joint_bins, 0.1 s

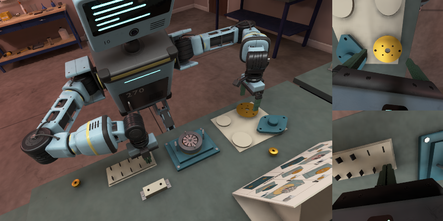R joints 114 34 -91 117 -94 89 -97, 427 -114 34, 0 0 -100, 0 100 0, 2. L joints 137 86 -107 123 92 -90 114, 384 421 78, 0 0 -100, -98 22 0, 110. Torso joints 383. Base. Camera 883 -105 676, -72 18 -67, 37 91 -16

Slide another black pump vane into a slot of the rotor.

130 128 130 128 131 130 128 0 128 128 128 128 128 128 128 255 128 128 128 128
